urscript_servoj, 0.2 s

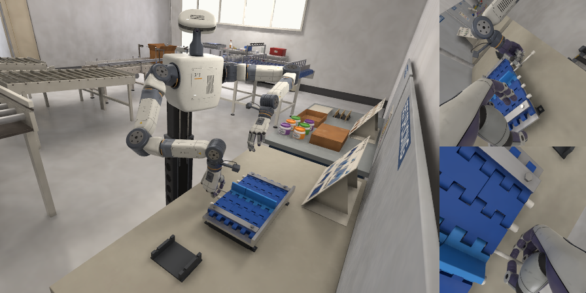R joints 39 34 -46 92 56 -99 117, 511 -167 58, -19 64 -74, 11 -74 -66, 0, tips 18 36 106, 19 54 108, 6 45 62, -10 43 56, -22 41 51. L joints 96 45 -110 118 78 -37 1, 474 68 197, 13 4 -99, -28 96 0, 56, tips 15 -11 124, 24 -82 126, 6 -82 125, -10 -40 66, -21 -39 59. Torso joints 840. Base. Camera 1164 -765 709, -67 59 -44, 63 77 8
servoj([0.6728, 0.5951, -0.8020, 1.6043, 0.9698, -1.7344, 2.0447]) # right
rq_move(255) # right
set_thumb([0.018, 0.036, 0.106]) # right
set_index([0.019, 0.054, 0.108]) # right
set_middle([0.006, 0.045, 0.062]) # right
set_ring([-0.010, 0.043, 0.056]) # right
set_little([-0.022, 0.041, 0.051]) # right
servoj([1.6796, 0.7845, -1.9180, 2.0566, 1.3560, -0.6539, 0.0250]) # left
rq_move(105) # left
set_thumb([0.015, -0.011, 0.124]) # left
set_index([0.024, -0.082, 0.126]) # left
set_middle([0.006, -0.082, 0.125]) # left
set_ring([-0.010, -0.040, 0.066]) # left
set_little([-0.021, -0.039, 0.059]) # left
set_torso([0.840])
set_base([0.000, 0.000, 0.0000])

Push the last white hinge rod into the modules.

servoj([0.6900, 0.5776, -0.8047, 1.5745, 0.9631, -1.7329, 2.0359]) # right
rq_move(252) # right
set_thumb([0.018, 0.033, 0.106]) # right
set_index([0.019, 0.057, 0.108]) # right
set_middle([0.006, 0.044, 0.063]) # right
set_little([-0.021, 0.040, 0.052]) # right
servoj([1.6794, 0.7846, -1.9178, 2.0573, 1.3555, -0.6534, 0.0260]) # left
set_thumb([0.015, -0.010, 0.124]) # left
set_little([-0.022, -0.039, 0.059]) # left
